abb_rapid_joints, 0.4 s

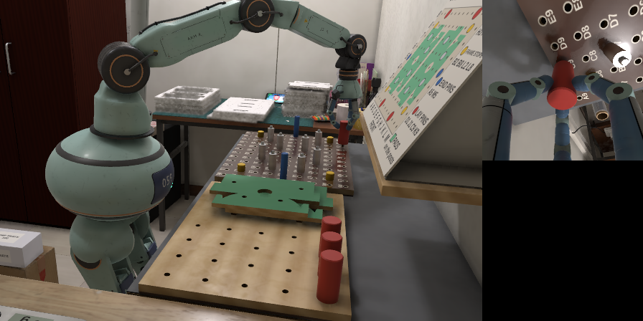R joints -33 58 49 -3 67 -92, 579 371 974, 4 1 -100, -59 81 -2, 27, tips 0 -21 145, 17 11 145, -20 11 146. Torso joints 320. Base. Camera 500 -1054 1311, -17 93 -32, 98 19 3
MoveAbsJ [-32.9,58.3,49.1,-3.2,67.1,-91.8], vmax, fine, tool0;
g_MoveTo 26.7;
Set_thumb [0.0,-21.1,145.3];
Set_index [17.4,10.9,145.4];
Set_middle [-19.7,10.7,145.9];
Set_torso [320.2];
Set_base [0.0,0.0,0.0];

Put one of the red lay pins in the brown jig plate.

MoveAbsJ [-32.9,59.7,48.7,-3.3,66.2,-91.8], vmax, fine, tool0;
g_MoveTo 11.5;
Set_thumb [0.0,6.1,130.3];
Set_index [-15.6,-7.1,120.4];
Set_middle [15.0,-10.7,118.9];
